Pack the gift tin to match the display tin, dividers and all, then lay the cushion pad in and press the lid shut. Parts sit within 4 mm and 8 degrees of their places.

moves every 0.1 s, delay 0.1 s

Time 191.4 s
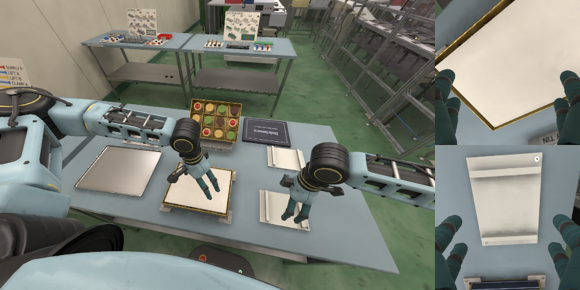C550 R560620292501600500478500402100t519442631i519558631m481558631r481442631e622550250 L487619308508600496427508568112t518566631i519434631m481434631r481566631e407547306 E515550

L531497492499477498500
L531498492499477498500
L530498492499478498500
L528498493498479498500
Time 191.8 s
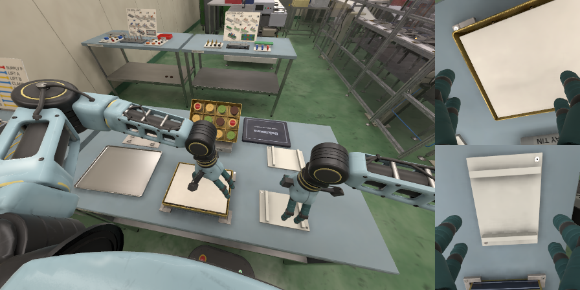C550 R560620292501600500478500402100t519442631i519558631m481558631r481442631e621550250 L498619306510599497411510545112t518566631i519434631m481434631r481566631e417546311 E515550

L525498494498481498500
L519498495499485498500
L513499496500490499500
L507499497500495499500
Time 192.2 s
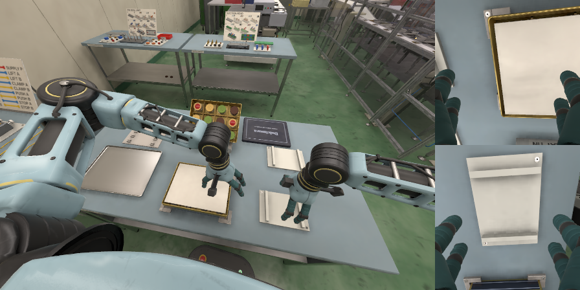C550 R560620292500600500478500402100t519442631i519558631m481558631r481442631e621550250 L506618304512599497404512524112t518566631i519434631m481434631r481566631e425546314 E515550

hold
hold
hold
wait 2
L498500500
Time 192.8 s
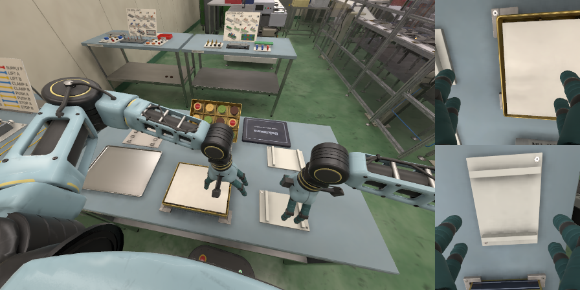C550 R560620292500600500478500402100t519442631i519558631m481558631r481442631e621550250 L508618304513599497403513522112t518566631i519434631m481434631r481566631e427547315 E515550

R499499499
hold
hold
hold
hold
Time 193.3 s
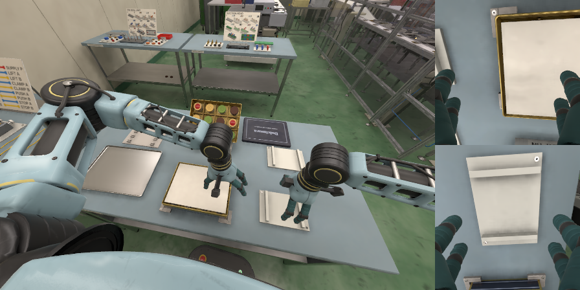C550 R560620292500600500478500402100t519442631i519558631m481558631r481442631e621550250 L507618304513599497403513522112t518566631i519434631m481434631r481566631e427547315 E515550

B506495501
B516487503
R501501501 L501500501 B527479506
B537471507
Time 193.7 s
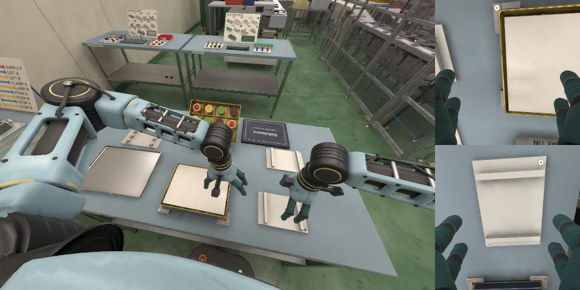C550 R560620293501600500478501402100t519442631i519558631m481558631r481442631e622550251 L508618305513599498403513522112t518566631i519434631m481434631r481566631e427547316 E515550

B544465508
B549461510
B550461510
B549462510
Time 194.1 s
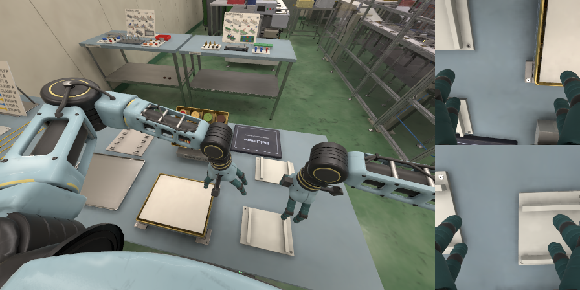C550 R559621293500600500478500402100t519442631i519558631m481558631r481442631e618550248 L507618304513599497403513522112t518566631i519434631m481434631r481566631e424547313 E515550

B544465509
B537470508
B527478505
B517487503
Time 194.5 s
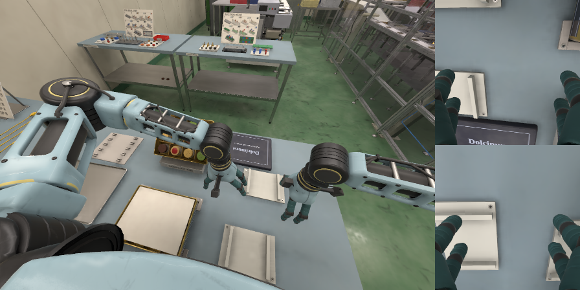C550 R559621292500600500478500402100t519442631i519558631m481558631r481442631e619550248 L507618303512599497403513522112t518566631i519434631m481434631r481566631e424546313 E515550

hold
hold
hold
hold
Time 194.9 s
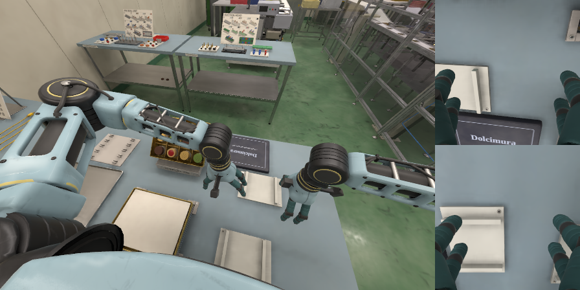C550 R559620292501600500478500402100t519442631i519558631m481558631r481442631e621550251 L507618304513599498403513522112t518566631i519434631m481434631r481566631e426546315 E515550

hold
hold
hold
hold
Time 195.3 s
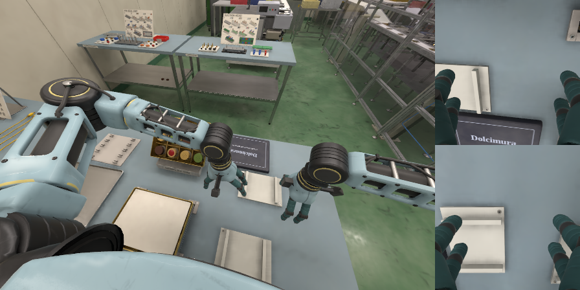C550 R559620292500600500478500402100t519442631i519558631m481558631r481442631e621550250 L507618304512599497403513522112t518566631i519434631m481434631r481566631e426547314 E515550

R500500507 L500500507
R503501517 L504501518
R507503533 L508503533
R510504544 L510505544
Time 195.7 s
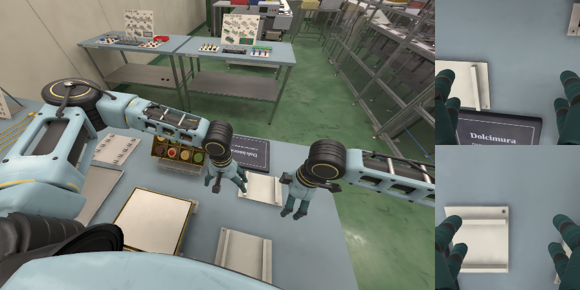C550 R560621296500600500478500402100t519442631i519558631m481558631r481442631e621550252 L508618308513599497403513522112t518566631i519434631m481434631r481566631e427547315 E515550

R512505553 L511506552
R513505556 L512506556e518504504
R513505558 L513505558
R514505559e478503529 L513505559
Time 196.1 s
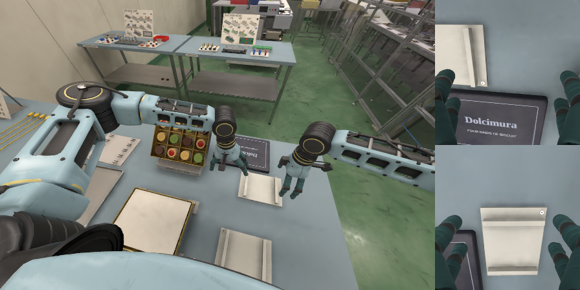C550 R564623314500600499478499402100t519442631i519558631m481558631r481442631e616551259 L512621326512599496403513522112t518566631i519434631m481434631r481566631e431549316 E515550

R513505559502501500500e474503531 L513505559
R513505558 L513505559
R512504556 L513505556
R511504551 L512505552
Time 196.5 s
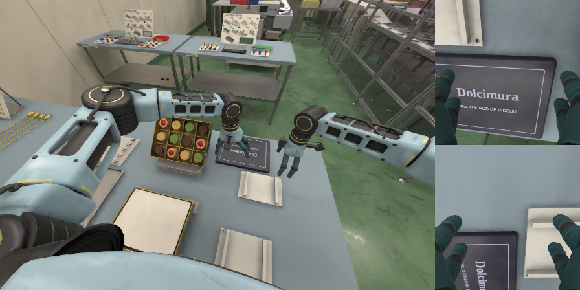C550 R569624335500600499478499403100t519442631i519558631m481558631r481442631e608552269 L517622347512599496403513522112t518566631i519434631m481434631r481566631e440552317 E515550

R509503541 L509504541
R506502529 L506502529
R504500515 L503501515
hold
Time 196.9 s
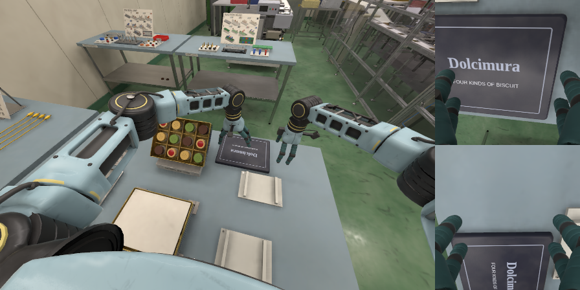C550 R572626348500600499478499403100t519442631i519558631m481558631r481442631e597555277 L520624360513599496403513522112t518566631i519434631m481434631r481566631e451555316 E515550

R500499500 L500499500501501500500
hold
hold
hold
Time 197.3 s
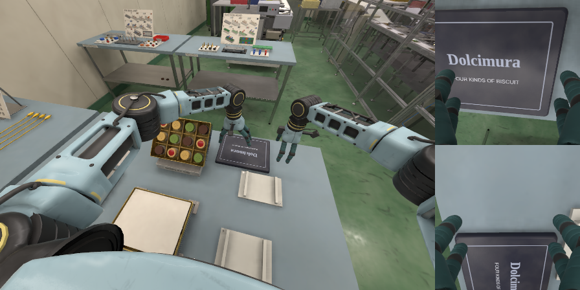C550 R572626350500600500478500403100t519442631i519558631m481558631r481442631e596556278 L520624362512599497403513523112t518566631i519434631m481434631r481566631e453556317 E515550

R499508500 L494507501
R499518500 L489516502500499500500e497504499
R498527501 L484525504e496510499
R498531501 L484530504e496513498
R498529501500500500500 L488530502
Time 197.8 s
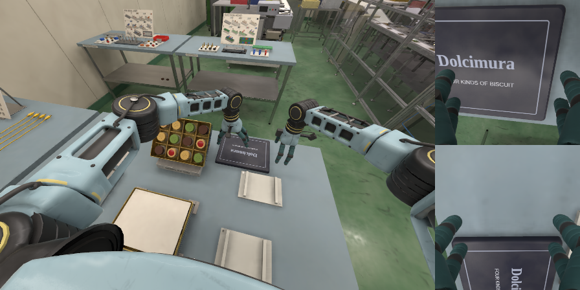C550 R572631350500600500478500403100t519442631i519558631m481558631r481442631e594558279 L517628363512599497403513522112t518566631i519434631m481434631r481566631e452557317 E515550

R497525500 L494526500
R496516500 L501517498
R493508500 L505509497
R492502500 L507503496
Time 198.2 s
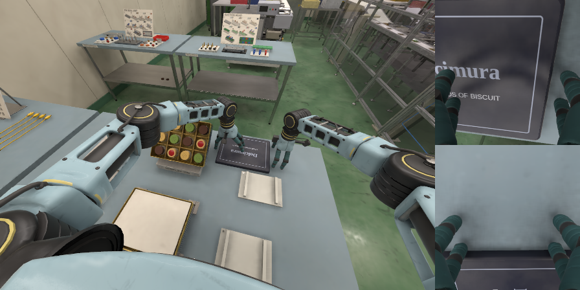C550 R571640351500600500478500403100t519442631i519558631m481558631r481442631e591563279 L515638363513599497403513522112t518566631i519434631m481434631r481566631e452562316 E515550

R492498500 L508499497
R496489499 L508489496
R501477498 L509477496
R506466496e511481497 L511465495t501497501
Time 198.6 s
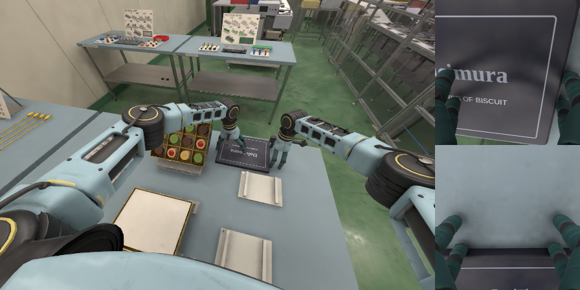C550 R569640351500600500478500403100t519442631i519558631m481558631r481442631e590563280 L517638363512599497403513522112t518569630i519434631m481434631r481569630e455563315 E515550

R508459493r500499500 L511459492r500495502
R504462483 L507462482t501494502
R497468472 L501469471t500494503r500493503e480480503
R490479463 L494480461500500499500t500494503r500493503e471482503
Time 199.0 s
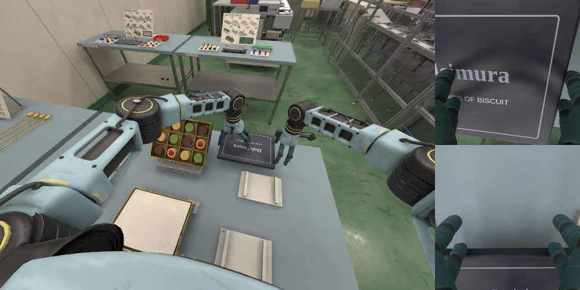C550 R572628349500600501478501403100t519442631i519558631m481558631r481442631e596556277 L520626361512599497403512522112t519569629i519434631m481434631r481570629e453557316 E515550

R486488458 L490488456t500493503r500492503
R483495456 L487495454t500492503
R482498455 L486498454t500492503r500491503
R482499455 L486499454t500492503
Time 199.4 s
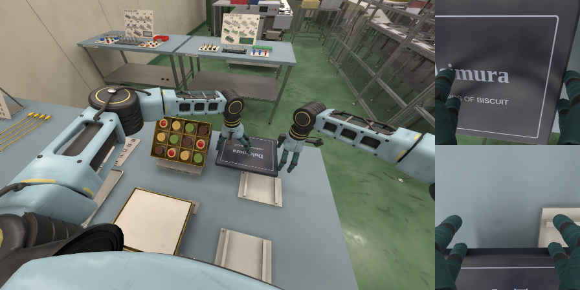C550 R569624336501600501478501403100t519442631i519558631m481558631r481442631e606553270 L517622348513599498403513522112t519569630i519434631m481434631r481569630e442552317 E515550

R482499455e515496484 L486499453t500491503r500491503e478494497
R482499455r500499499e513494484 L486499453r500491503
R482498454e511495486 L487499453r500490504
R481499454 L487499453t500491503
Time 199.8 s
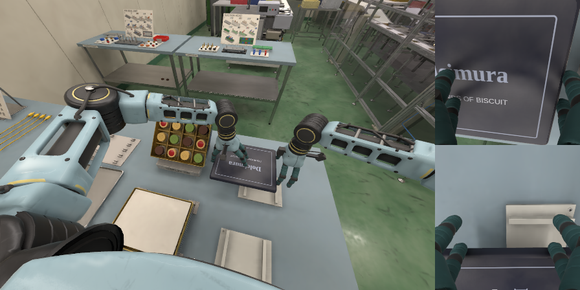C550 R564624321501600501478501403100t519442631i519558631m481558631r481442631e613551264 L512622332513599498403513522112t519567631i519434631m481434631r481568630e432550316 E515550

R481499455 L487499453
R481499455 L487498454
R482499456 L487498455r500489503
R484499462r500499500 L489499460e491497497
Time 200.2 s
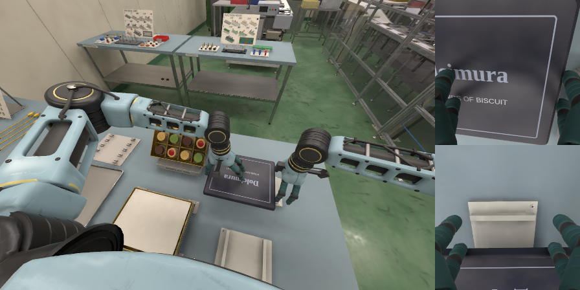C550 R559623305501600501478501403100t519442631i519558631m481558631r481442631e617550258 L507621317513599498403513522112t519567631i519434631m481434631r481568631e426549314 E515550

R487499470 L492499468r500489504
R491499481m500501499 L496499480t500490503r500489504
L499499490
hold
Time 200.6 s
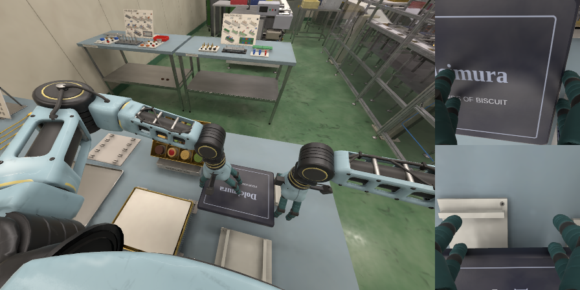C550 R555623294501600501478501403100t519442631i519558631m481558631r481442631e619551256 L503621306512599498403513522112t519567631i519434631m481434631r481567631e423547314 E515550

Lr500489504
Rm500501500r500499500
Lt500491503
hold
Lr500489503 B498500500
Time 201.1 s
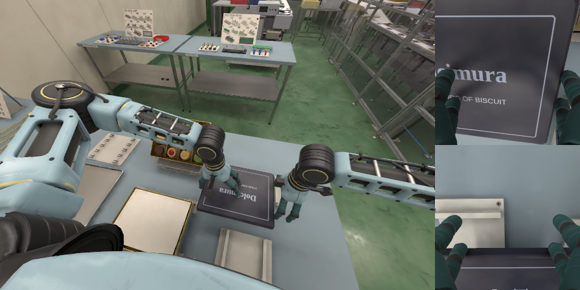C550 R555623293500600500478500403100t519442631i519558631m481558631r481442631e619551255 L503621305512599497403512522112t519566631i519434631m481434631r481566631e422547313 E515550

Lt500491504 B496501500
R496499499 B495501500
Rm500501500 B495501500
Lt500491503 B493501500
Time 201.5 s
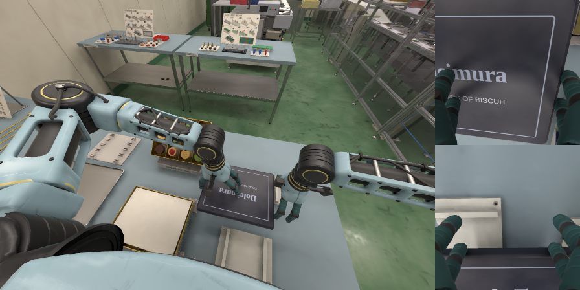C550 R555623293501600500478500403100t519442631i519558631m481558631r481442631e619551256 L503621305512599497403512522112t519566632i519434631m481434631r481566631e422547314 E515550

B492501500
Rm500501500 B491501500
B491501500
Rr500498500 B490502499
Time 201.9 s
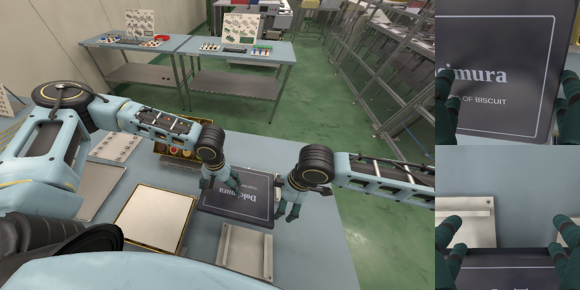C550 R555623293501600500478500403100t519442631i519558631m481558631r481442631e619551256 L503621305512599497403512522112t519566632i519434631m481434631r481566631e422547314 E515550

Lt500491502 B489502499
B489502500
B489501500
B489501500
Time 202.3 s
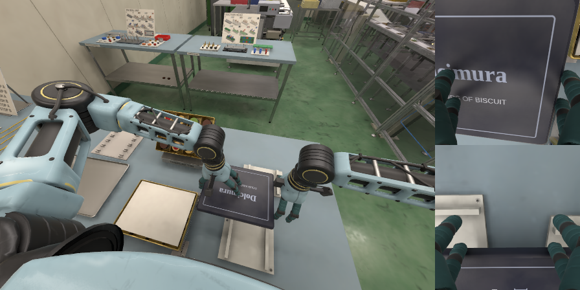C550 R555623293501600500478500403100t519442631i519558631m481558631r481442631e619551256 L503621305512599497403512522112t519566631i519434631m481434631r481566631e423548314 E515550

L503499498 B490502500
Rr500499499 B490502500
B491502500
B491501500
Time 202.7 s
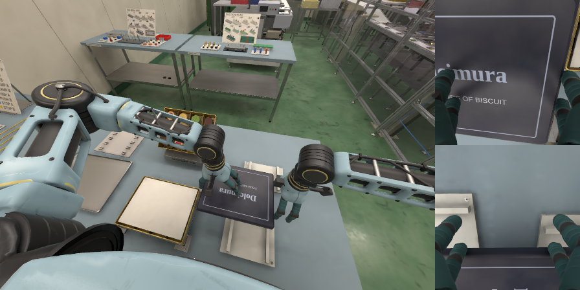C550 R555623293501600500478500403100t519442631i519558631m481558631r481442631e619551256 L503621305512599497403512522112t519566631i519434631m481434631r481566631e423547314 E515550

B492501500
Lt500492503 B493501499
B495501499
B496501500
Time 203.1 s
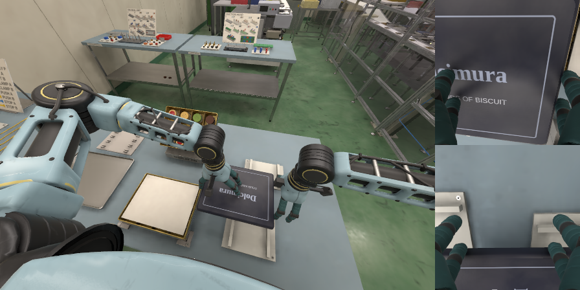C550 R555623294500600500478500403100t519442631i519558631m481558631r481442631e619551256 L503621305512599497403512522112t519566631i519434631m481434631r481566631e422548314 E515550

Lr500488504 B497500501
hold
hold
B498501499
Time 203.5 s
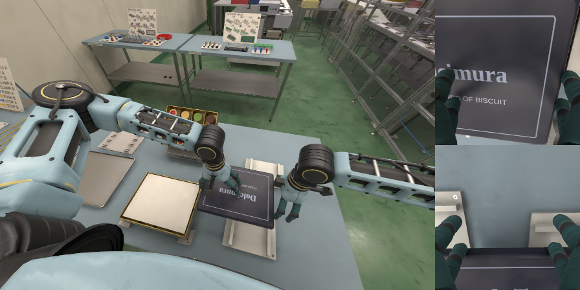C550 R555623294501600500478500403100t519442631i519558631m481558631r481442631e619551256 L503621305512599497403512522112t519566631i519434631m481434631r481567631e423548314 E515550

Lt500491504 B496501499
B493501500
B492501500
B491501500
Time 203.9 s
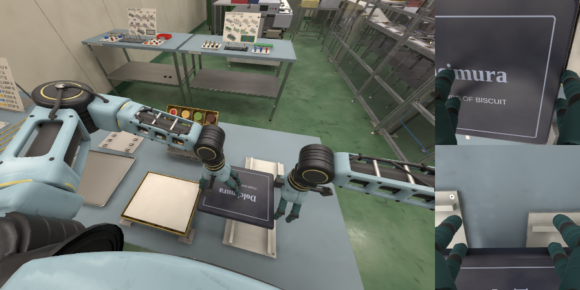C550 R555623293501600500478500403100t519442631i519558631m481558631r481442631e619551255 L503621305512599497403512522112t519566632i519434631m481434631r481566631e423547313 E515550

Rr500498500 Lt500491503 B490502500
Rm500502499 B490502500
Lr500487504 B490502500
Lt500491502 B491501500
